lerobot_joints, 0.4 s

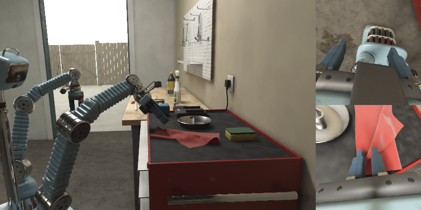R joints -4 4 2 68 107 -96 39, 428 -505 1009, 8 -78 -62, -81 -42 42, 18. L joints -30 12 -8 62 -18 113 16, 425 203 951, 0 0 -100, 0 -100 0, 94. Torso joints 254. Camera -318 -1151 1274, 72 66 -20, 67 -74 -2
{"right_j1.pos": -4.5, "right_j2.pos": 3.7, "right_j3.pos": 1.6, "right_j4.pos": 68.5, "right_j5.pos": 107.1, "right_j6.pos": -96.5, "right_j7.pos": 39.1, "right_grip.pos": 19, "left_j1.pos": -30.4, "left_j2.pos": 11.7, "left_j3.pos": -8.0, "left_j4.pos": 62.2, "left_j5.pos": -18.4, "left_j6.pos": 113.1, "left_j7.pos": 16.2, "left_grip.pos": 100, "t1.pos": 253.9}

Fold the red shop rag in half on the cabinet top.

{"right_j1.pos": -4.8, "right_j2.pos": 4.4, "right_j3.pos": 1.8, "right_j4.pos": 66.6, "right_j5.pos": 107.1, "right_j6.pos": -97.4, "right_j7.pos": 40.7, "right_grip.pos": 30, "left_j1.pos": -30.4, "left_j2.pos": 11.7, "left_j3.pos": -8.0, "left_j4.pos": 62.2, "left_j5.pos": -18.4, "left_j6.pos": 113.1, "left_j7.pos": 16.2, "left_grip.pos": 100, "t1.pos": 253.9}
